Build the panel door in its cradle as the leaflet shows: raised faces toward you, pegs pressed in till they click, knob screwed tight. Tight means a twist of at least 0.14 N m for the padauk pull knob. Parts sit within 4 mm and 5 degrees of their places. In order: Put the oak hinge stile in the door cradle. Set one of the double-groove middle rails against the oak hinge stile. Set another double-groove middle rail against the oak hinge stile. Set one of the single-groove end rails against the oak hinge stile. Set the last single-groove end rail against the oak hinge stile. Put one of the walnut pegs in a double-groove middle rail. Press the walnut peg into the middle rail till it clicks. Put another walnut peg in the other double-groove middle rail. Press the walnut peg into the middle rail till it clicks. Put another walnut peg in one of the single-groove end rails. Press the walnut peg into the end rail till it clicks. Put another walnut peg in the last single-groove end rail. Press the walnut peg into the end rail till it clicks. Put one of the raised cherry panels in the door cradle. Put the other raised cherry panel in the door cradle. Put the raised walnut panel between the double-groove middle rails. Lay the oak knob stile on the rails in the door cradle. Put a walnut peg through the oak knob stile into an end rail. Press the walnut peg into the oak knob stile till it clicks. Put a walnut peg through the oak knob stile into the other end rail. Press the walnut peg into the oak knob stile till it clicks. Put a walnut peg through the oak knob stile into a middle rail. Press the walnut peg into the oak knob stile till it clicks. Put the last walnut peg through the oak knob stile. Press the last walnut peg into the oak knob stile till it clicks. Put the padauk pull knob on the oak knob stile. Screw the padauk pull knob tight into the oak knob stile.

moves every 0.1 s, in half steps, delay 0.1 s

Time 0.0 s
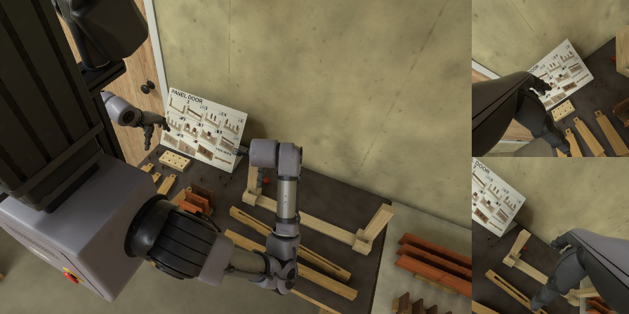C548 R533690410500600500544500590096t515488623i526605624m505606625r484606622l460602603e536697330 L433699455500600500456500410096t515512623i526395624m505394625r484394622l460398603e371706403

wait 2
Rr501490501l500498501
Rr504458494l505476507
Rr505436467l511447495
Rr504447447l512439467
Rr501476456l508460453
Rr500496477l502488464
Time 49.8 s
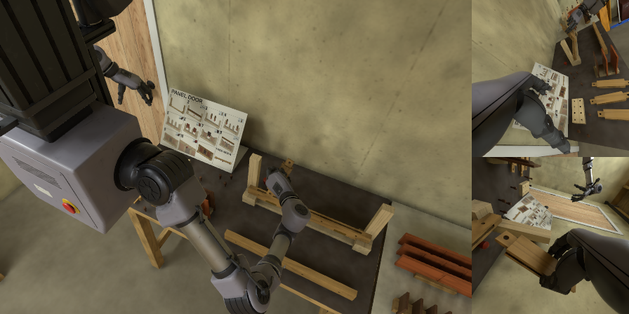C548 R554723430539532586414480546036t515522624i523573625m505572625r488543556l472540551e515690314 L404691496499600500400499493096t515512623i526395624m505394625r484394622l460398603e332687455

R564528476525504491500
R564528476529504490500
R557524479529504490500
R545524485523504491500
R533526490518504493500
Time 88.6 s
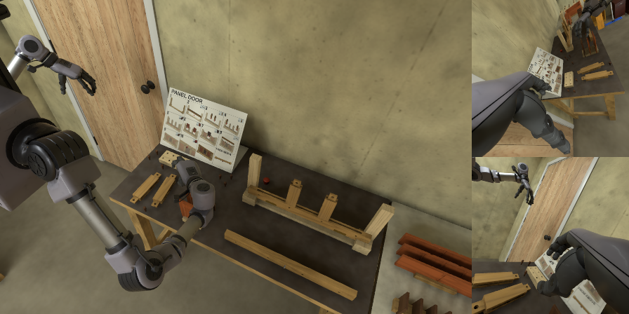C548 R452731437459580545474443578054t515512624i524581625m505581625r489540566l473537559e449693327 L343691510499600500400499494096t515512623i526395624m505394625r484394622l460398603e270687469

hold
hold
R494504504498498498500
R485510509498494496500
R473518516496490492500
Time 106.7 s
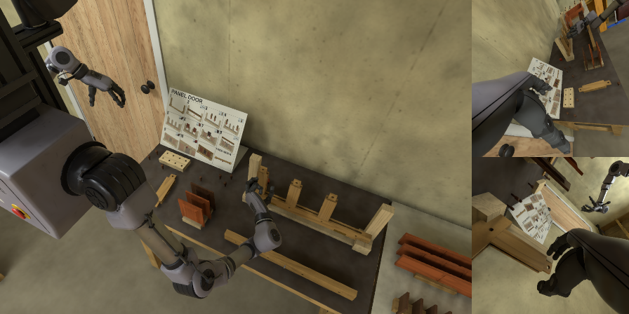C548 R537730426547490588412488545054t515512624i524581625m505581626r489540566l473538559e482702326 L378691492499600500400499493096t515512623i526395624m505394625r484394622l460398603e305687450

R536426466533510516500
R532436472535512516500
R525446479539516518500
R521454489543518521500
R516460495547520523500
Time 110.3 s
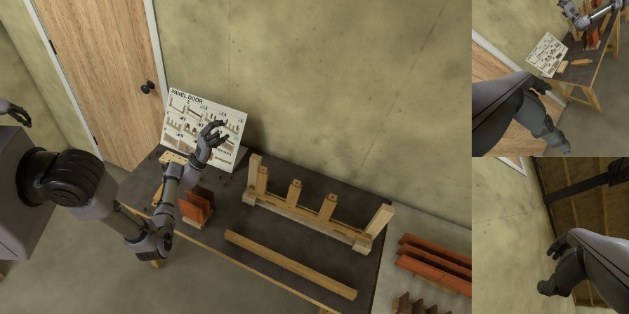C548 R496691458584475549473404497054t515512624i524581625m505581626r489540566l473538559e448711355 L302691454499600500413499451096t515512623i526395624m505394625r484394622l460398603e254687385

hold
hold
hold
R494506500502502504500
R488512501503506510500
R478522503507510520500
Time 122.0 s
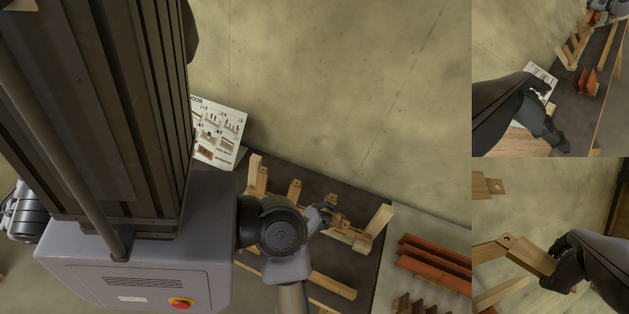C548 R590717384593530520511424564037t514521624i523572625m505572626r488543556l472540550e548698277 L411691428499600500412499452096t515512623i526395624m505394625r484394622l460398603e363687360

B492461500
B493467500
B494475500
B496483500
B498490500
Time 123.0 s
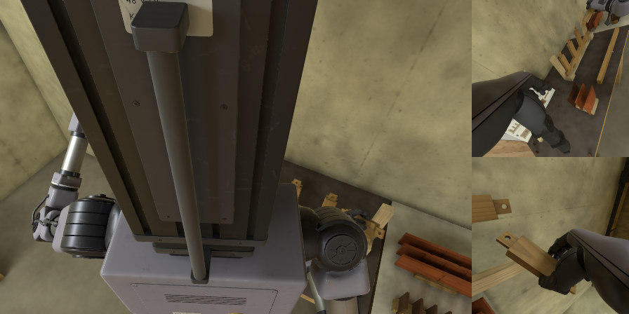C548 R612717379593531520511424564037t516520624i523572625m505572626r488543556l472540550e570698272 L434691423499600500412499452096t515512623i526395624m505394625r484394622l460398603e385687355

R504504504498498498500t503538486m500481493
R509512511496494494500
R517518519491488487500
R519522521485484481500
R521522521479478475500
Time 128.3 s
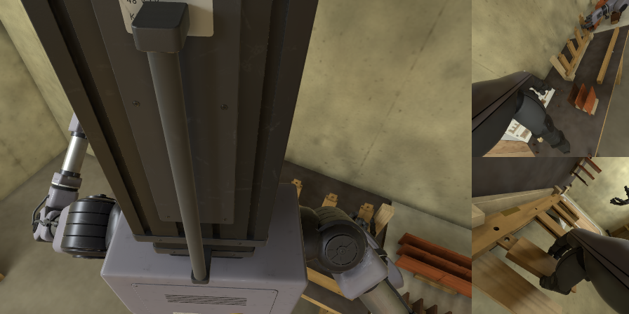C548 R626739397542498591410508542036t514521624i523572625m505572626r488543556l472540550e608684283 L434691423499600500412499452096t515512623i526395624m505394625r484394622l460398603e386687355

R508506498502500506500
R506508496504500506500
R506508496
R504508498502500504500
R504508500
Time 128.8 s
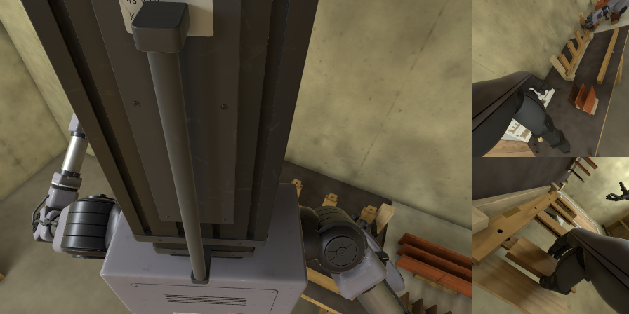C548 R627741396542498591409502542036t514521624i523572625m505572626r488543556l472540550e606687285 L434691423499600500412499452096t515512623i526395624m505394625r484394622l460398603e386687355

R502510500
R502510500
R502510500
R500510500
R500510500
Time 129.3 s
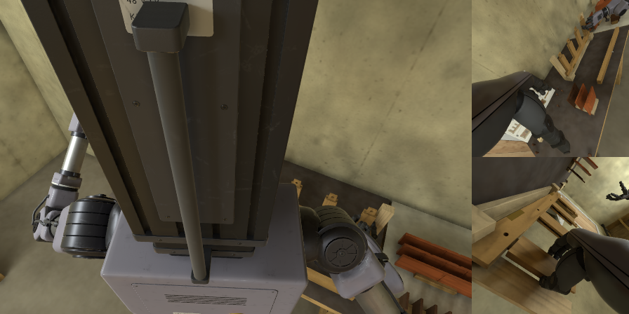C548 R628744396542498591409501542036t514521624i523572625m505572626r488543556l472540550e603690286 L434691423499600500412499452096t515512623i526395624m505394625r484394622l460398603e386687355

R502508500
hold
hold
hold
R500500500500500500500
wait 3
Rt503524494i499489498m500488496
Rt500504500i500498500m500498500
Rt500499500i500501500m500501500
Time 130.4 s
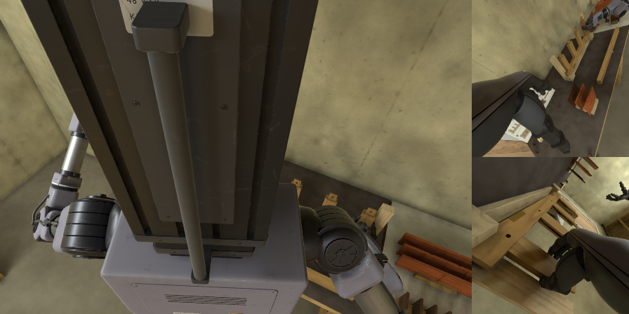C548 R628744396542498591409501542037t514520624i523572626m505572626r488543556l472540550e603691287 L434691423499600500412499452096t515512623i526395624m505394625r484394622l460398603e386687355

hold
Rt500500499i500501500m500501500
Ri500501500m500501500
Rt500497500i500504500m500504500
Rt500493500i501508500m500508499r500498504l500499504
Rt501493500i501508500r500497506l501497505
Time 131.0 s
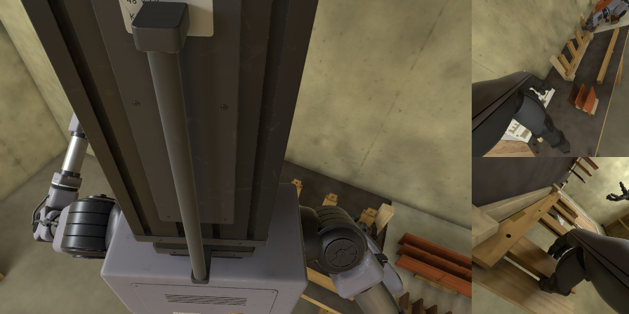C548 R628744396542498591409501542043t514517624i523575626m505575626r488543556l472540550e603691287 L434691423499600500412499452096t515512623i526395624m505394625r484394622l460398603e386687355

Rt501496500i500504500m500504499r500498508l501498506
Rt501500500i500500499l500499505
Ri500499500m500499500r500500504l500500504
R498500498i500499500
R494502492t500501500
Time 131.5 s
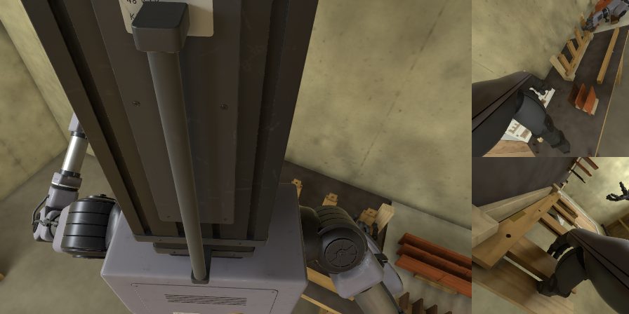C548 R628744396542498591409501542054t515512624i524581625m505582625r489540564l473538558e603691287 L434691423499600500412499452096t515512623i526395624m505394625r484394622l460398603e386687355

R489504481r500500501
R482502473
R468500472498498502500t500503500i500497500m500497500
R447500483496494508500t500506500i499494500m500494500
R428502498491492512500t500509500i499491500m500491500
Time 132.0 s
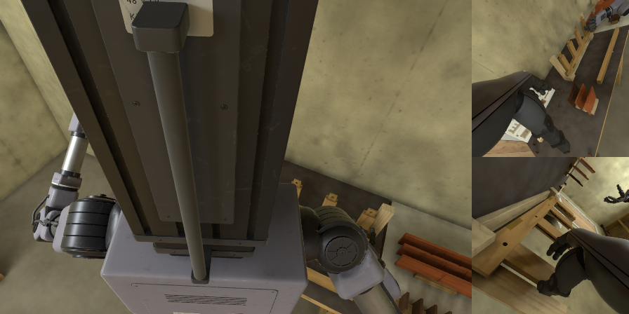C548 R624745391542499591409501542052t515513624i524580625m505580625r489540566l473538559e602689282 L434691423499600500412499452096t515512623i526395624m505394625r484394622l460398603e386687355

R411504519489490515500t500511500i499489500m500490500
R404506532487488517500t500510500i499495500m500495500
R404508538485488519500t500503500i499494500m500495500
R405510542485490519500t500503500m500496500
R411514545483492519500m500498500
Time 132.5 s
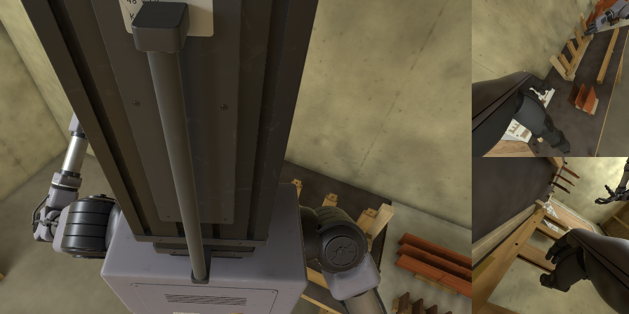C548 R597747398532516593406490534028t515525624i522568626m505569625r489540566l473538559e588697280 L434691423499600500412499452096t515512623i526395624m505394625r484394622l460398603e386687355

R413514547483494519500t501513497i499493498m500494498r500500498l500500499
R415516547481496519500t500501500i500499500m500499500r500499500l500500501
R419516545481500519500i500501500r500500501
R427516544483502517500t499495501r500500501l500500501
R440514536487504515500
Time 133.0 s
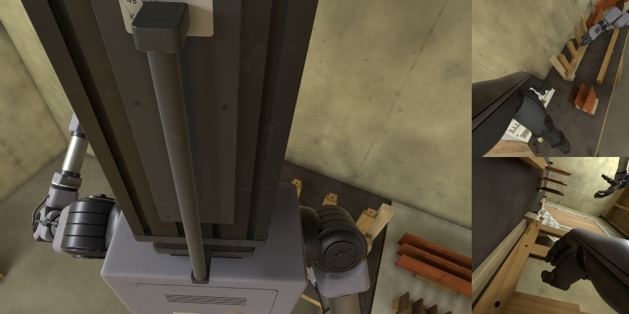C548 R574752410527535590409480535021t515529624i522565625m505565625r489540566l473538560e572707288 L434691423499600500412499452096t515512623i526395624m505394625r484394622l460398603e386687355

R461510524491502512500
R477504513494502506500
R492502506
hold
R500500500
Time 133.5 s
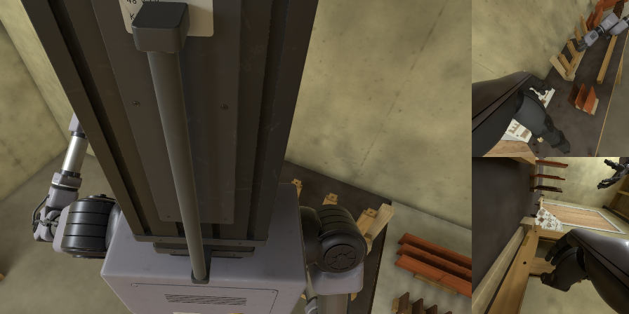C548 R566754415527542587411476539023t515528624i522566625m505566625r489540566l473538560e567709291 L434691423499600500412499452096t515512623i526395624m505394625r484394622l460398603e386687355

hold
Ri500501500
Rt500493502i501509502m500494496
Rt500479503i502523503m500482481
Rt500469501i503529501m500480465
Rt500468497i503529497m500485458
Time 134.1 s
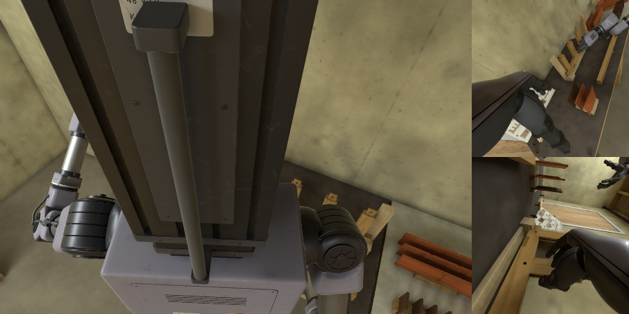C548 R566754415527542587411476539037t515515627i524582628m505553614r489540566l473538560e567709291 L434691423499600500412499452096t515512623i526395624m505394625r484394622l460398603e386687355

Rt500478496m500495472
Rm500498487
Rm500500494
hold
R498500502
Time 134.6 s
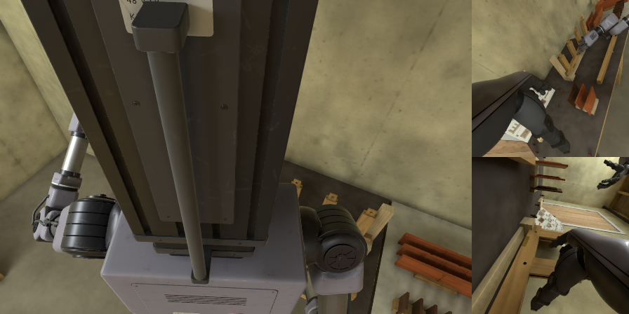C548 R566754415527542587411476539071t515488623i526605625m505543576r489540566l473538560e567709291 L434691423499600500412499452096t515512623i526395624m505394625r484394622l460398603e386687355

R490500503498498502500
R480500507t500502501i499495501
R463502512496496502500t500506501i499491501
R447502515492494504500t500509502i499489501
R437502520488492505500t500511501i499489500
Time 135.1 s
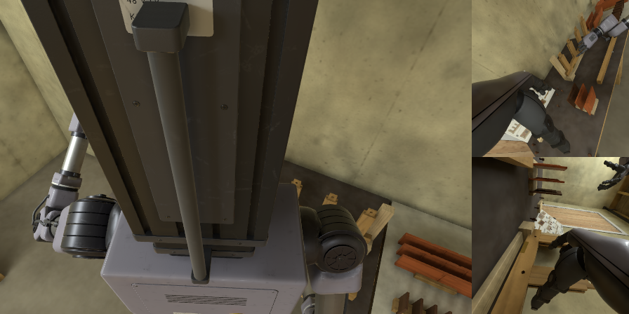C548 R558755417523546586410476537062t515492624i525596626m505543575r489540566l473538560e563711294 L434691423499600500412499452096t515512623i526395624m505394625r484394622l460398603e386687355

R431504522486490507500t500511501i499490500
R430506524486488507500t500508500i499489500
R428508524483488509500i499489500
R431508522481486511500t500501498i499489500
R435510522479484509500t500504499i499489500
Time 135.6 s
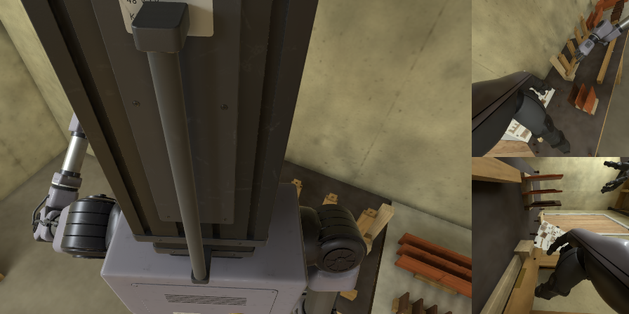C548 R539757423512559580409475532042t515504625i523579626m505543575r489540566l473538560e557714302 L434691423499600500412499452096t515512623i526395624m505394625r484394622l460398603e386687355

R441510521481486509500t500508500i499489500
R453508515486490507500t500510500i499494500
R467506510490492505500t500511500i499494500
R482504507494494504500t500510500
Rt500510500
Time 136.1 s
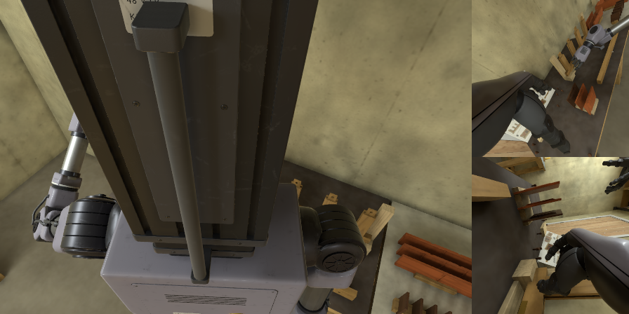C548 R528759427502568573408474528025t515516625i522568626m505543575r489540566l473538560e554715310 L434691423499600500412499452096t515512623i526395624m505394625r484394622l460398603e386687355

R498500500t500510500
Rt500506499i499492498m500500499r500500499l500500499
Rt500500499i500500499r500501500
Rt500501500i500501500r500500501 B501502499
Rr500500501 B503508494
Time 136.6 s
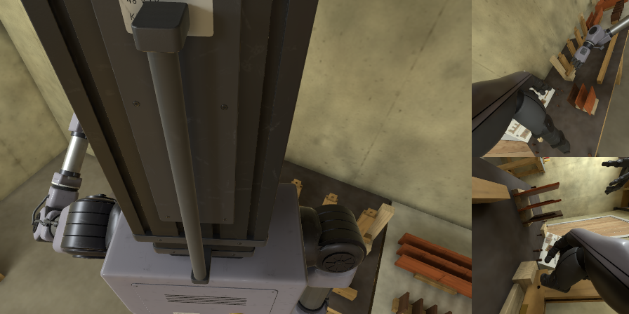C548 R527759427502569573408473527014t515524624i522564625m505543574r489540566l473538559e554715311 L434691423499600500412499452096t515512623i526395624m505394625r484394622l460398603e385687355

B507517486
Rl500500501 B512527477
Rt500501500 B517537469
B521544463
B525551457
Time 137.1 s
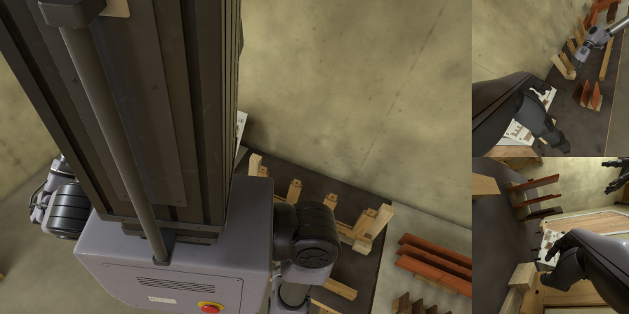C548 R523759431507569572410473534013t515526624i522566626m505543574r489540567l473538560e543715312 L430691434499600500409499459096t515512623i526395624m505394625r484394622l460398603e378687367

B527556453
B528558451
B528559450
B528559450
B527556452
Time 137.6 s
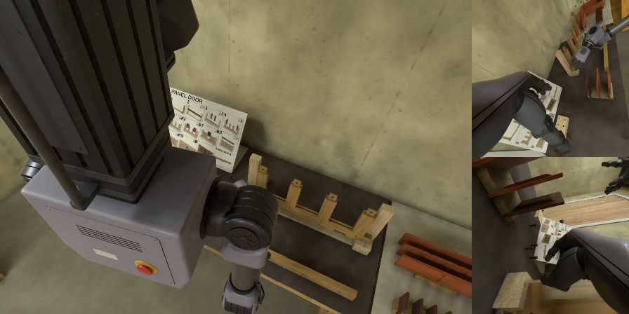C548 R514759441520569570418473550013t515527624i522566626m505543574r489540567l473538560e513715321 L423691461499600500403499476096t515512623i526395624m505394625r484394622l460398603e360687404

B525551456
B522547460
B518539468
B515531474
B510521482
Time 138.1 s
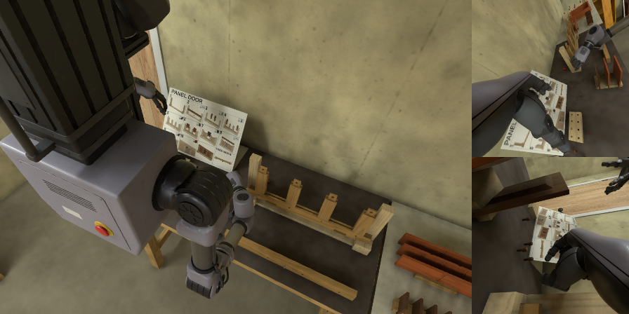C548 R508759451530569566426473562013t515527624i522566626m505543574r489540567l473538560e488715332 L421691484499600500400499491096t515512623i526395624m505394625r484394622l460398603e350687439

B505511490
hold
hold
hold
hold
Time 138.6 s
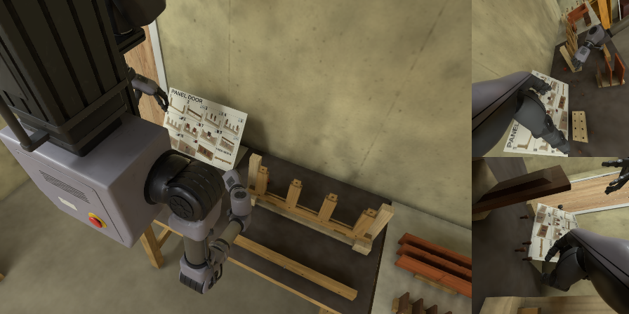C548 R508759452532569565428473564013t515527624i522566626m505543574r489540567l473538560e483715336 L422691488499600500400499494096t515512623i526395624m505394625r484394622l460398603e349687447

hold
R497502510498498502500
R495506524496496504500
R491510546494494508500
R488516561491492512500
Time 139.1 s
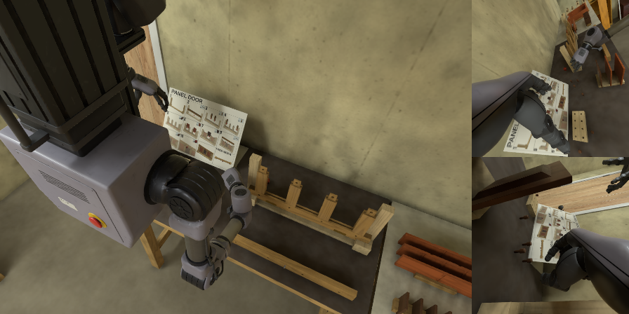C548 R507760456529571564427473563013t515527624i522566626m505543574r489540567l473538560e484715338 L422691488499600500400499494096t515512623i526395624m505394625r484394622l460398603e349687447

R488518571489490511500
R488516567489490511500
R491512550491494510500
R492508530496496506500
R495504512
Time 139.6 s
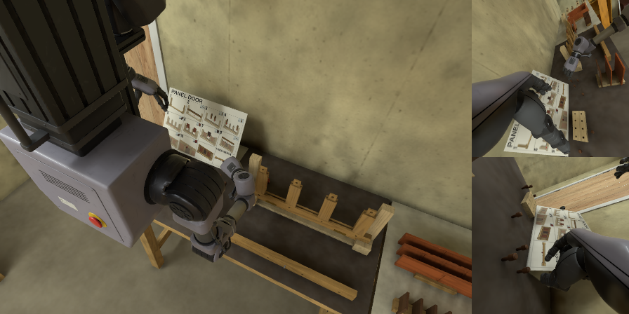C548 R504765472518578560425471560013t515527624i522566626m505543574r489540567l473538560e489715358 L422691488499600500400499494096t515512623i526395624m505394625r484394622l460398603e349687447

R498500504
hold
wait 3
R502502500
R502502498
hold
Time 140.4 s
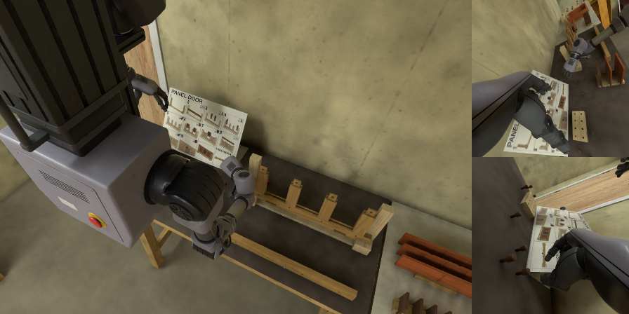C548 R503765473517578560425471559013t515527624i522566626m505543574r489540567l473538560e490714360 L422691488499600500400499494096t515512623i526395624m505394625r484394622l460398603e349687447

hold
hold
R500508500
R500518500498500500500
R500528502
R502536502
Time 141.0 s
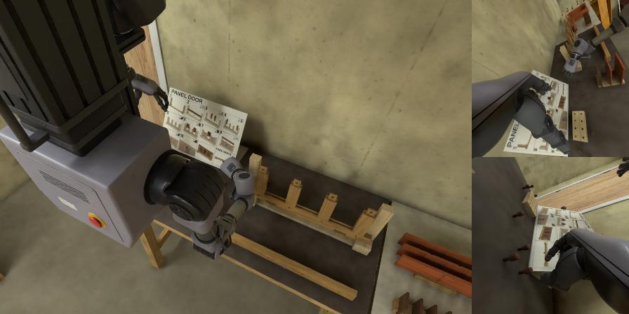C548 R503767473517578560425471559013t515527624i522566626m505543574r489540567l473538560e490714360 L422691488499600500400499494096t515512623i526395624m505394625r484394622l460398603e349687447

R500538500
R500532500
R500522500
R500514498
R500508498
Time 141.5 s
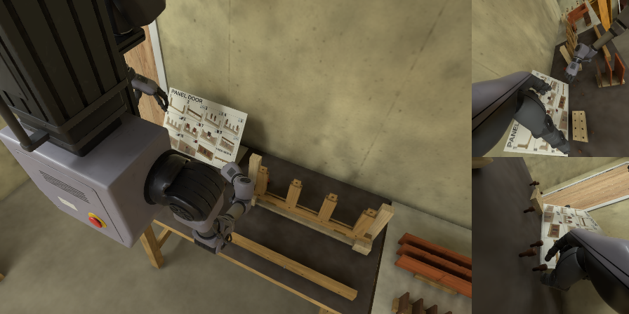C548 R504776473517578560425471559013t515527624i522566626m505543574r489540567l473538560e490713364 L422691488499600500400499494096t515512623i526395624m505394625r484394622l460398603e349687447

hold
hold
Rt500502500i500498500
Rt500505500i500495500
Ri500495500
Rt500505500i500494500
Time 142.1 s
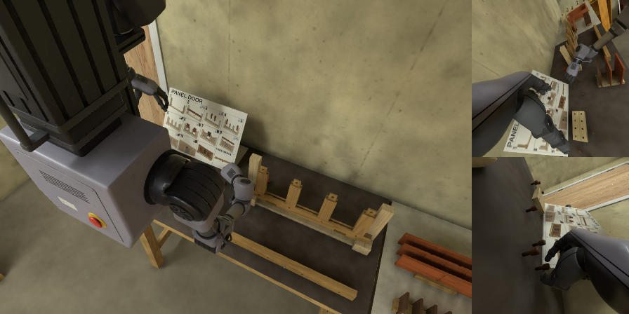C548 R504777473517578560425471560008t515530624i522563626m505543574r489540567l473538560e490713364 L422691488499600500400499494096t515512623i526395624m505394625r484394622l460398603e349687447

Rt500504500i500494500
Rt500504500i500494500
Rt500504500i500494500
Rt500503499i499496498r500500499l500500499
Rt501506498i500494497m500500497r500500497l500500497
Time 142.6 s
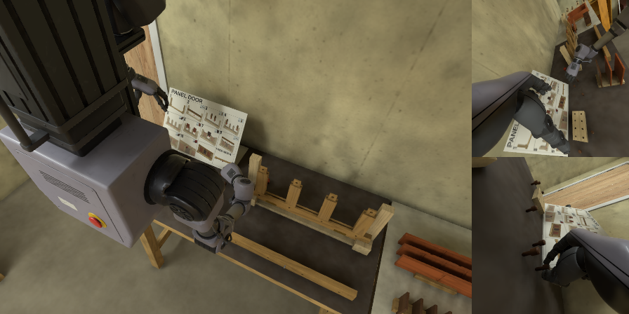C548 R504777473517578560425471559002t515533625i521557627m505543574r489540567l473538560e490713364 L422691488499600500400499494096t515512623i526395624m505394625r484394622l460398603e349687447

hold
Rt501509498i499493498m500500497r500500497
Ri499492498m500500497r500500497l500500498
Rm500500497r500500497l500500498
R500498502t502509498i499490497m500500497r500500497l500500498
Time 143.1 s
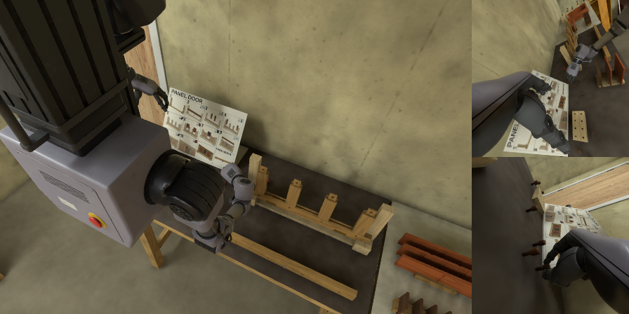C548 R504777473517579560425471560001t514534624i521557626m505543570r489540563l473538557e490713364 L422691488499600500400499494096t515512623i526395624m505394625r484394622l460398603e349687447

R500492502t503514496i499486495m500500497r500501497l500500498
R500484500t504515495i499485494m500500497l500501498
R500474496500498498500m500500497r500501498l500501498
R503462490502496494500r500501498l500501498
R507460478505492488500m500501498r500501498l500501498
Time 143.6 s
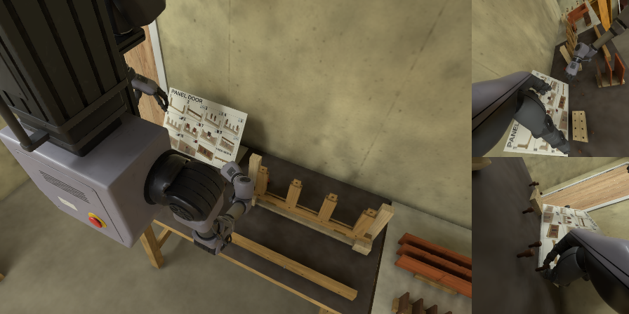C548 R504772472518578560424472559000t514535624i521556626m505544565r488541558l473538553e490714361 L422691488499600500400499494096t515512623i526395624m505394625r484394622l460398603e349687447

R508464464507486482500
R513472451510478475500
R516480439512474467500
R518486435514472463500
R518488433514472463500
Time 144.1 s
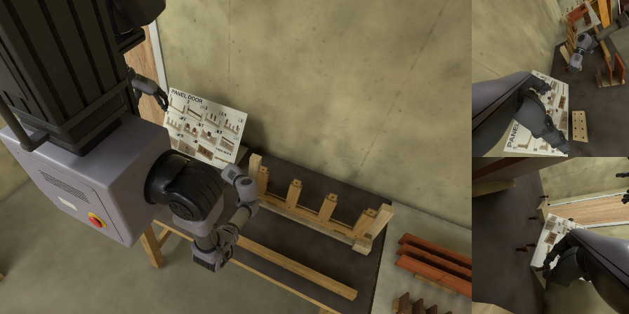C548 R507764462523569568412485545000t514535624i521556626m505545564r488542557l472539552e491715349 L422691488499600500400499494096t515512623i526395624m505394625r484394622l460398603e349687447

R520488431514472463500
R522490431512472465500
R528490434512472465500
R538490434512474465500
R546492437512476467500
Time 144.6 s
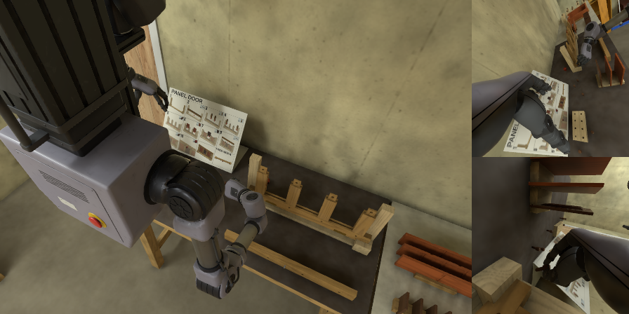C548 R512760444524551582403515519000t514535624i521556626m505545564r488542557l472539552e496714330 L422691488499600500400499494096t515512623i526395624m505394625r484394622l460398603e349687447

R550496439512476469500
R555500445512476469500
R559502449512476469500
R561506458512478467500
R562510464512478467500
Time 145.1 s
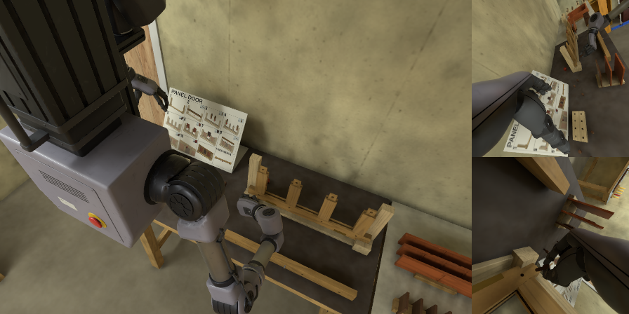C548 R526758428517535592410543500000t514535624i521556626m505545564r488542557l472539552e509707316 L422691488499600500400499494096t515512623i526395624m505394625r484394622l460398603e349687447

R560514467512476467500
R558514471510476467500t505515495m500501499r500501499l500501499
R556516475510476467500
R553516479512476467500
R551516481512476467500
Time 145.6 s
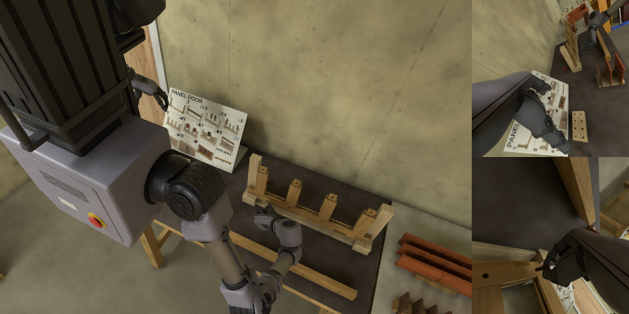C548 R542761419503522597429569487001t514535624i521556626m505545563r488543556l472540551e519702313 L422691488499600500400499494096t515512623i526395624m505394625r484394622l460398603e349687447

R549518481512476467500
R547518483512476467500
R545516485510478469500
R543514493508482472500
R536512502507486480500
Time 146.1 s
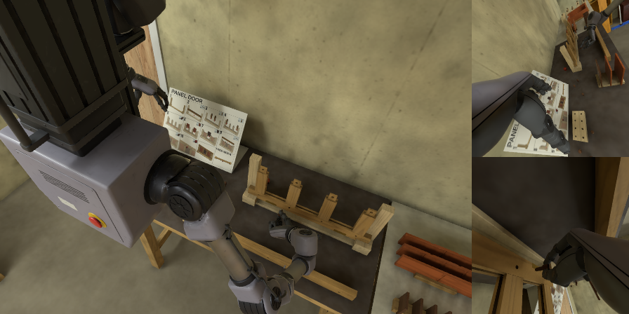C548 R554766414486513598458589482001t514535624i521556626m505546563r488543556l472540551e525701316 L422691488499600500400499494096t515512623i526395624m505394625r484394622l460398603e349687447

R523510509505492488500
R515508515502498494500
R509506513
R506504508
hold
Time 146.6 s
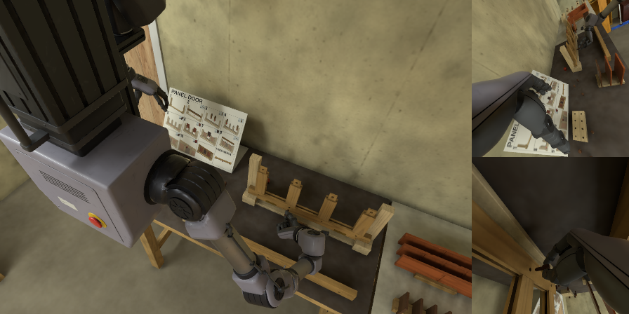C548 R561768416480510597468593484001t514535624i521556626m505546563r488543556l472540551e527702323 L422691488499600500400499494096t515512623i526395624m505394625r484394622l460398603e349687447

R500500502
hold
R500500500
hold
R502502500500498498500
R504502504502498498500
R504502506502500498500
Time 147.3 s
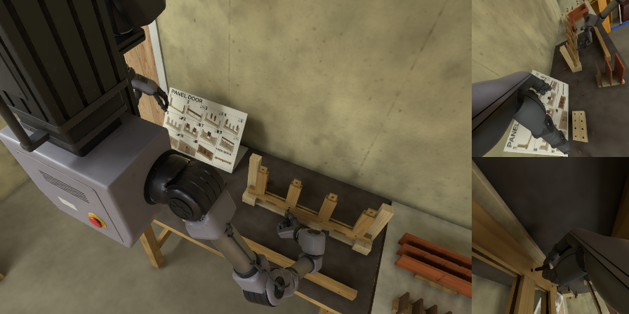C548 R561768416479510597469594483001t514535624i521556626m505546563r488543556l472540551e528702324 L422691488499600500400499494096t515512623i526395624m505394625r484394622l460398603e349687447

R504502506502500498500
R504500504
R502500506
R502500506
R502500504
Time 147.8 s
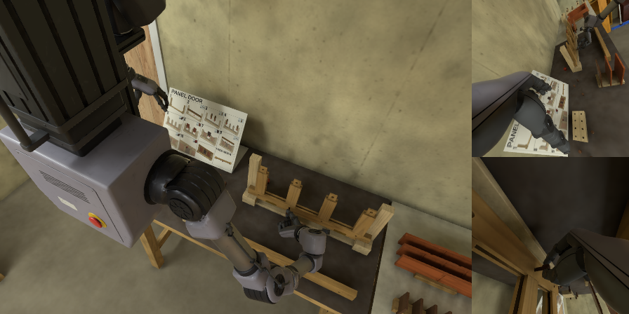C548 R562769418479509597470594485001t514535624i521556626m505546563r488543556l472540551e528702325 L422691488499600500400499494096t515512623i526395624m505394625r484394622l460398603e349687447

R504500504
R502500504
R502500506
R502500506t506515495
R504500506
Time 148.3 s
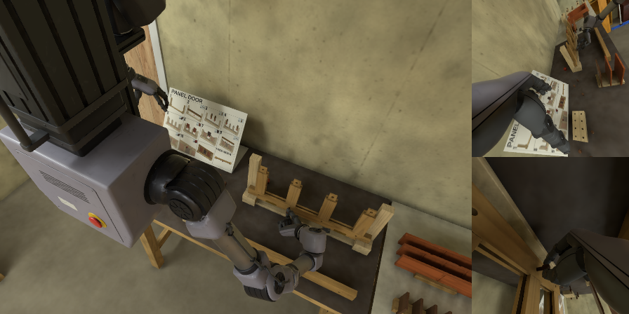C548 R563769419479509597470594485001t514535624i521556626m505546563r488543556l472540551e528702327 L422691488499600500400499494096t515512623i526395624m505394625r484394622l460398603e349687447

R504500506
R500500500
hold
hold
hold
